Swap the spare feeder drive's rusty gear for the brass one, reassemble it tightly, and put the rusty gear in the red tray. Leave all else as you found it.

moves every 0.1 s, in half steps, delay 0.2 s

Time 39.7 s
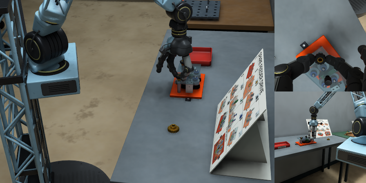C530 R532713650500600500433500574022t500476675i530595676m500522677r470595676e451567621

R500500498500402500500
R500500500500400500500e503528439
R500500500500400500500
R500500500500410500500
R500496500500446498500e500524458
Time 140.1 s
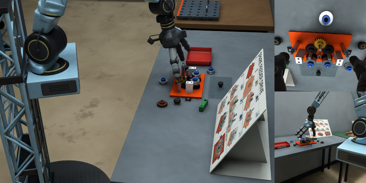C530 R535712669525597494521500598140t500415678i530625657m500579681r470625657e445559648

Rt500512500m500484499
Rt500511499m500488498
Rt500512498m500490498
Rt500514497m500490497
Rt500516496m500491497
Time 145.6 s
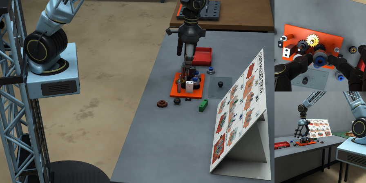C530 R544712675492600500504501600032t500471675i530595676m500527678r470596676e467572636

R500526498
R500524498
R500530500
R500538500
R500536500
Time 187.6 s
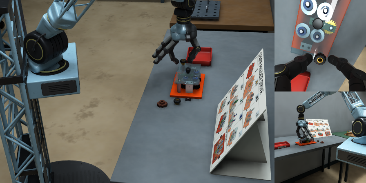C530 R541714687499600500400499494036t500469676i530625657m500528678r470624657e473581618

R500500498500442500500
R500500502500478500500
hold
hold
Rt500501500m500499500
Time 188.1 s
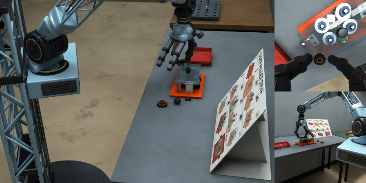C530 R541714686500600500428499431036t500469676i530625657m500528678r470624657e476588610

Rt500505500m500495500
hold
Rt500505500m500495500
R500500500500504500500t500502499m500497499e501504496
R500500500500514500500t500506498i500496503m500491497r500498502
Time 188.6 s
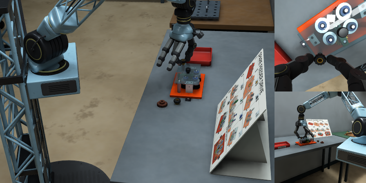C530 R541714687500600499427499432029t500473676i530625657m500525678r470624657e476588610

R498500500500544500500t500511496i500493506m500484494r500495504
R498500500500574500500t500514495i500493506m500480492r500492506
R500498502500592500500i500492506r500492506
R500498502500596500500i500492506m500481493r500492506
R500498502500598500500i500492506r500492505
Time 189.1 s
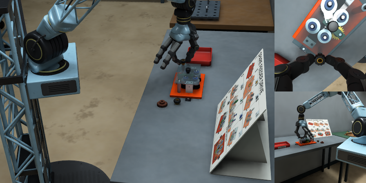C530 R541714687499600499410499457023t500475675i530619662m500521677r470620661e474585614

R500498502500598500500i500492505m500480493r500492505
R500498502500596500500i500492505r500492505
R500498502500596500500i500492505
R502498502500598500500i500492504r500494504e486478543
R502498502500598498500r500494503
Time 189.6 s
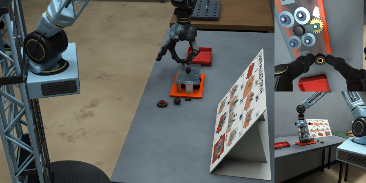C530 R541714687499600500415499553022t500476675i530606671m500521677r470607669e470576628

R502498502500596498500i500496502r500494503
R502498502500596500500i500495502r500494503
R504498501500598500500
R504498499498598500500r500496502
R504498499498596500500
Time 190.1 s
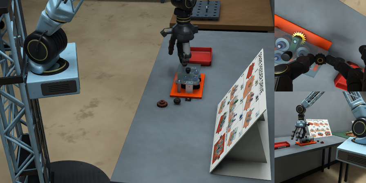C530 R541715687499600500490500599022t500476675i530596676m500521677r470598674e466571640

R504498499500596500500
R504498499500598498500e493492531
R504500497500598498500
R504498497500598500500
R504498497500596500500
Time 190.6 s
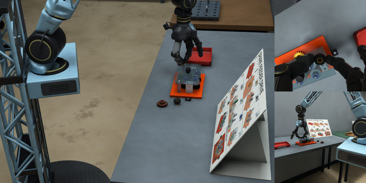C530 R541715687499600500566501575022t500475675i530594676m500521677r470595675e464568650

R503500495498596500500
R501498496498594500500
R501500496500592500500
R501500496500592500500
R499498496500594500500
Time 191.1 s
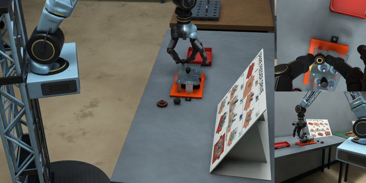C530 R541715687499600500599501487022t500475675i530594676m500520677r470595675e462566659

R499500496498594500500
R499500496498592500500
R499500496500592500500
R497498496500594500500e491500522
R497498496500594500500
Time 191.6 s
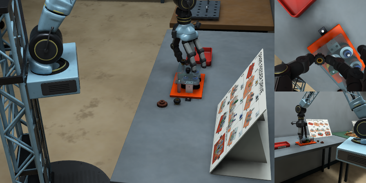C530 R541715687499600500561500421022t500475675i530594676m500520677r470595675e460566668

R498500498498592500500
R498500498498592500500
R498500498500594500500
R498500498500594500500
R498500500500592500500
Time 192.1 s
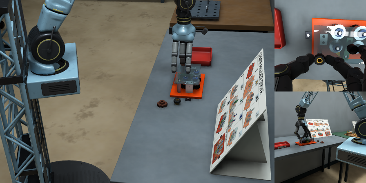C530 R541715686499600500470499405022t500475675i530595676m500520677r470595675e458566675

R498500500500592500500
R498498500498592500500
R500500500498592500500
R500500500500566500500
R500498500500528500500
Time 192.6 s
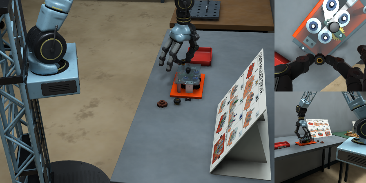C530 R541715686499600500411499454022t500475675i530595676m500520677r470595675e456567684

hold
hold
Rt500509497m500488495
R500500500500498500500t500502499m500497499
R500500500500494500500t500499500m500501500e499500506
R500500500500486500500e497500509
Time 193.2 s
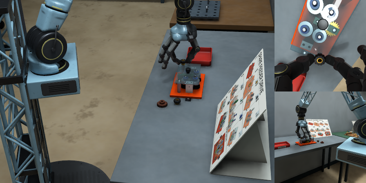C530 R541715686499600500402499481022t500475675i530595676m500521677r470595675e456567687

R500500500500464500500t500499500
R500500498500442500500t500499500m500500499
R500498498500424500500t500496500i500502499m500504500r500502499
R500498500500412500500t500495500
R500500500500406500500
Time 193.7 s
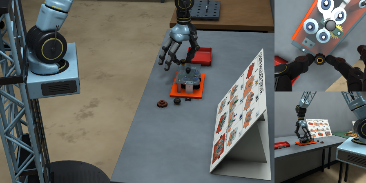C530 R541715687499600499407499463026t500473675i530595676m500523678r470595675e456567687

R502500498502404500500t500499500i500513493m500502500r500512494
R500500500502406500500i500520488m500502500r500519489
R500498500500406500500i500520488
R500500500500406500500i500516489r500513491
R502500500500406500500i500510493r500509493
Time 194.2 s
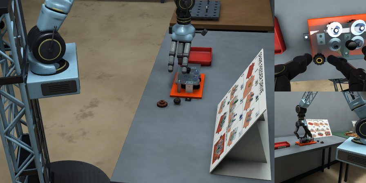C530 R541715686499600500474500404035t500469675i530607670m500527678r470607670e457566678

R502500500500406500500i500505495r500508494
R500498502500406502500r500506496
R500500500500406502500i500503497
R500500500502406500500i500503497
R500500500502406500500i500503497
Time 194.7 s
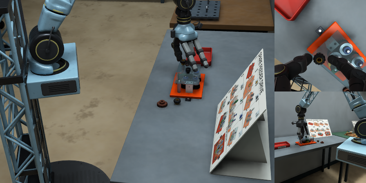C530 R541714687499600499558500419035t500469675i530620661m500528678r470624658e459566671

R500500500500406500500i500503497r500502498e508502462
R500500500500406500500i500503497
R500500500500406502500i500503497
R500500502500406502500i500503497
R500500502500406500500i500503497
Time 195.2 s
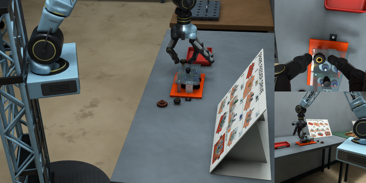C530 R541715687500600499600500493035t500469675i530618662m500528678r470623659e461566662

R500500500500406500500
R498500500500406500500i500505496
R500500500500406500500i500506495
R498500500500406502500i500505496
R498500500500406502500i500505496
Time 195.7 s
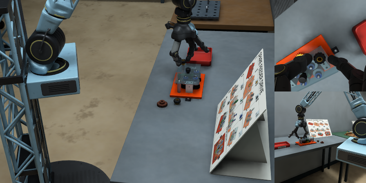C530 R541714687500600499574501567035t500469675i530616665m500528678r470623659e463567654

R500500500500406500500i500505496
R500500500500406500500i500505496e511512456
R500500500500406500500
R500500498500404502500
R498500500500402502500
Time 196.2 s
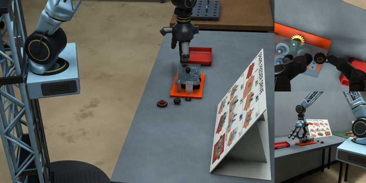C530 R541714687499600499495501600035t500469675i530622659m500528678r470623659e465570644

R500500500502402500500i500502498
R500502498502402500500
R500500498500402500500
R500500500500402500500i500503497
R500500500500406500500e521536438
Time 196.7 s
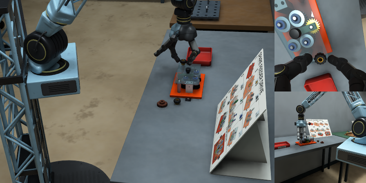C530 R541715687499600500418500557035t500469675i530623659m500528678r470623659e469574632

R500502498500412500500
R502502498500412500500
R500500500500410500500
R500500500500422500500
R500500500500458500500
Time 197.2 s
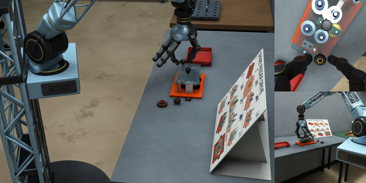C530 R541715687499600499406499465035t500469675i530623659m500528678r470623659e473582617

R500500500500488500500
hold
hold
Rt500502500i500502498m500498500r500502498
Rt500504500m500496500
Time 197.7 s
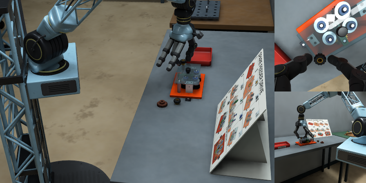C530 R541715687500600499425499434035t500469675i530622659m500528678r470623659e475586612

hold
R500500500500502500500t500504500m500496500
R498500500500504500500t500504500m500496500
R498500500500512500500t500501500m500499500
R500500500500544500500t500505498i500501499m500491497r500500499e494488515
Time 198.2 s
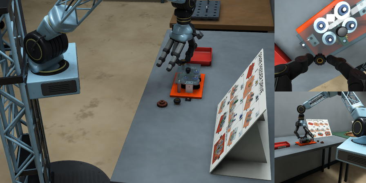C530 R541715686500600499424499435028t500473675i530621660m500524678r470622659e475586612

R500500500500578500500t500511497i500497502m500483494r500496503
R500500500500596500500t500513495i500493505m500480492r500493506
R500498500500598500500i500493506r500494505
R500498500500598500500t500513496i500496503m500480493r500495503
R500498500500598500500i500498501r500496503
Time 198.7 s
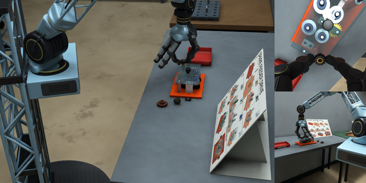C530 R541715687499600499402499479023t500475675i530615665m500521677r470615665e473581619

R500498502500596500500i500498501r500497502
R502498502500596500500i500496502
R502498502500596500500i500494503m500479492
R502498502500598500500i500494504r500499500
R502498502498598500500i500493504r500498501
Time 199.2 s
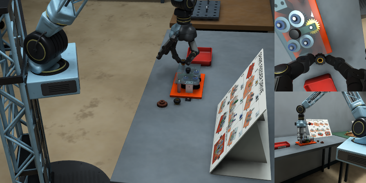C530 R541715687499600500424499564023t500476675i530608670m500522678r470608670e468574632

R502500500498596500500r500497502
R502498500500596498500i500498501r500495503
R502498500500596498500i500499500r500497502e491488534
R504500499500596500500
R504500499500598500500i500498501r500499500
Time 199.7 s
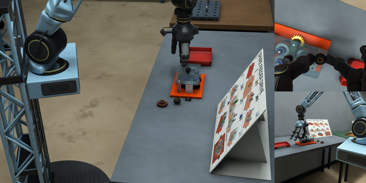C530 R541715687499600500504500600022t500476675i530600675m500522678r470605672e465569645

R502498500498598500500i500497501m500480492r500500499
R504498497498596500500r500499500
R504500497500596500500t500512496m500481493r500496502
R502498498500596498500i500498501m500482493r500495503
R502500498500596500500
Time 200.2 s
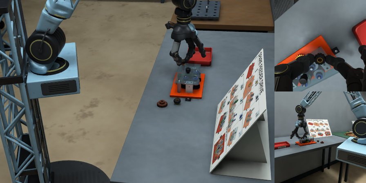C530 R541715687499600500581501558022t500475675i530596676m500521677r470602673e463567654

R501500496500594500500
R501498496500592500500t500512496r500499500
R501498496498592500500m500483494
R501500496498592500500
R499500496498594500500r500498500e494500525
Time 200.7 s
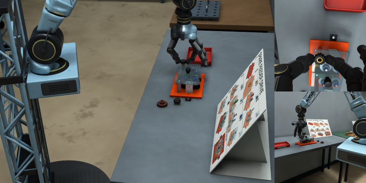C530 R541715687499600500598501482023t500475676i530594677m500521677r470597676e461566663

R499500496500594500500
R499500496500592500500t500511496m500485494
R498500498498592500500m500486495
R498500498498592500500r500499501
R498500498500592500500
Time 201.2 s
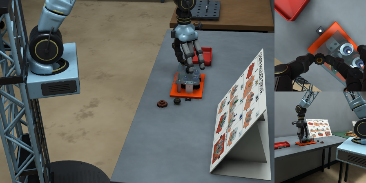C530 R541715687499600500542501409023t500474676i530594677m500520677r470596675e459566670

R498500498500594500500
R498500498498594500500
R498500500498592500500
R498498500500592500500
R500498500500594500500
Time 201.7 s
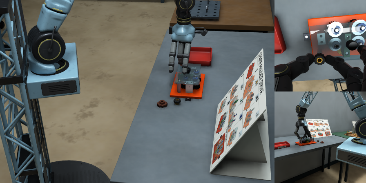C530 R541715686499600500458499409023t500474676i530595676m500521678r470595676e457566679

R500500500498594500500
R500500500498592500500e494504529
R500500500500560498500
R500498500500522500500t500512496m500484494
hold
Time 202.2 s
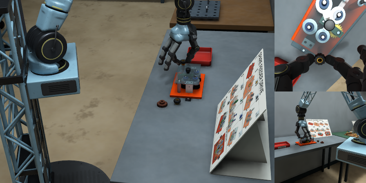C530 R541715687499600500403499474023t500475675i530595677m500521678r470595676e456567688

R500500500500500500500
hold
Rt500509497m500486495
Rt500504499m500495498
R500498500500498500500t500499500m500501500e498502510
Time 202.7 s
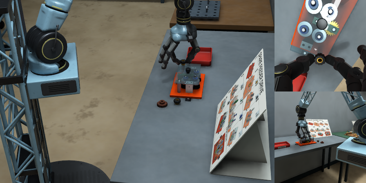C530 R541715687499600500401499484023t500475675i530595677m500521678r470595676e456568688

R500498500500494500500e496502515
R498500500500486500500t500499500e498502510
R500500498500466500500t500499500m500501500
R500500498500444500500t500497500m500502500
R500500500500426500500t500496500m500504500
R500500500500412500500
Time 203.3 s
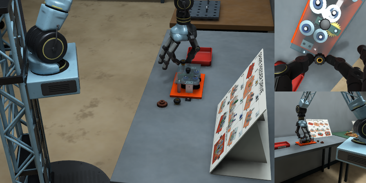C530 R541715686499600500404499471027t500473676i530595677m500523678r470595676e455568690

R502500500500406500500i500507497m500503500r500507497
R502500498500406500500t500500499i500517491m500502500r500517491
R500498500500406500500t500501500i500518489r500519489
R500498500502406500500t500500501i500515490r500516490
R500500500502406500500t500500501i500513490r500513490
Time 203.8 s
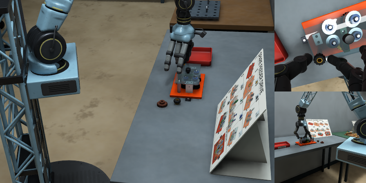C530 R541715686499600499454499411035t500469676i530602673m500528678r470602673e457567682

R502500498500406500500i500511491r500510492
R500500500500404500500
R500500502500404500500i500504496r500503497
R500500500500406502500r500501499
R500498500500406502500r500501499
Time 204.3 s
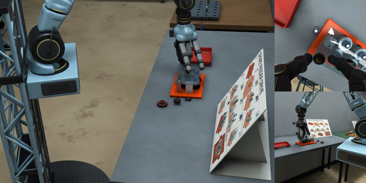C530 R541715686500600499531499405035t500470676i530621659m500528678r470622659e458566674

R500500500500406500500i500501500r500504496
R500500500502406500500r500503497e508500462
R500500500500406502500r500503497
R502500500500406500500r500504497
R500500502500406500500
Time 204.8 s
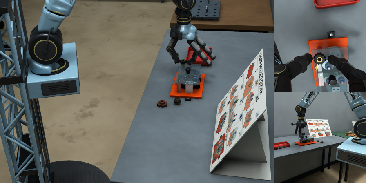C530 R541715687500600499596500473035t500470676i530626656m500528678r470622659e460566665

R498498500500406500500r500502498
R500500500500406502500
R500500500500406502500
R500500500500406500500
R498500500502406500500
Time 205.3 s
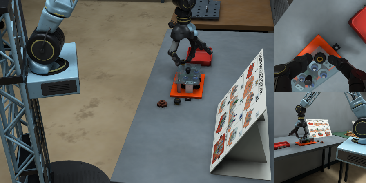C530 R541715687500600499587501550035t500470676i530625657m500528678r470625656e462567657

R498500500500406502500e510510458
R500500500500406500500
R500500500500406500500
R498500498500406500500
R500502498500404502500
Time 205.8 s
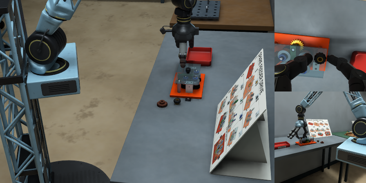C530 R541715687499600499507501600035t500470676i530625657m500528678r470625657e464569647

R500500498500402502500
R500500500500402500500
R500500500502402500500
R500500500500402500500
R500502498500402500500e516526447
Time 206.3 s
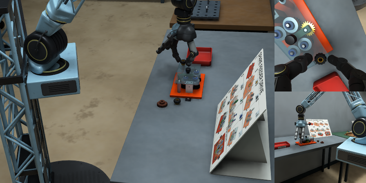C530 R541715687499600499426500567035t500470676i530625657m500528678r470625657e467572637

R500502500500408500500
R500500498500414500500e519534440
R500500500500414500500
R500500498500410500500
R500500500500416502500
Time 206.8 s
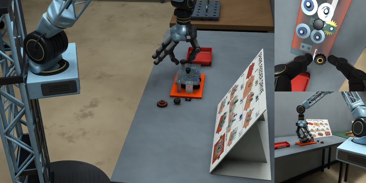C530 R541715687499600499401499485035t500470676i530625657m500528678r470625657e471579623

R500500500500450502500
R502502500502484500500
hold
hold
R500500500t500503500m500498500e503506493
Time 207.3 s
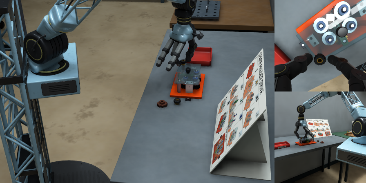C530 R541715686499600500425499434035t500470676i530625657m500528678r470625657e475585614

Rt500506500m500495500e506512485
Rm500495500e507516483
R498500500500502500500t500501500m500499500e508514485
R498500500500504500500t500504498i500499501m500495498r500498502e505508493
R500500500500512500500t500509497i500496504m500488496r500494506e501498504
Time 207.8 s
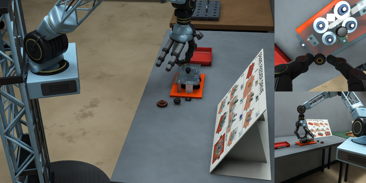C530 R541715686499600500424500435029t500473676i530625657m500525678r470625657e475587611

R500500500500544500500t500514495i500492507m500481493r500493506
R498500500500576500500t500514495i500491507m500482493r500491507
R498498500498594500500t500515495i500492506m500480493r500491506
R500498500500598500500i500492506m500481493r500494504
R500498502500598500500i500492505
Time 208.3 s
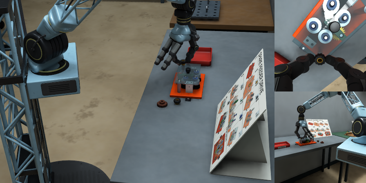C530 R541715687499600500408499461023t500475676i530618663m500521677r470615665e474585614

R500498500500598500500t500514495i500492505r500502499e485472547
R500498502500598500500
R500498500500598500500i500493504m500480492
R500498502498598500500
R502498502498598500500
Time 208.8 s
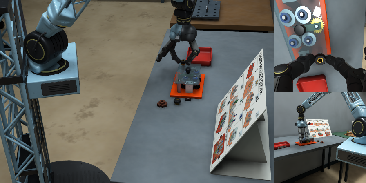C530 R541715687499600500413499550022t500476675i530606671m500522677r470606672e470576628

R502498502500598498500i500496502
R502498500500598498500
R502498500500598500500
R502498500500598500500e491490534
R504498499500598500500i500498501
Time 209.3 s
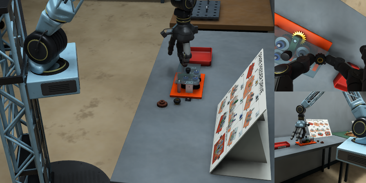C530 R541715687499600500487500599022t500476675i530599675m500521677r470608670e466570641

R504498499500596500500
R504498499498596500500
R502498498498594500500
R502498498500594500500
R502498498500594498500
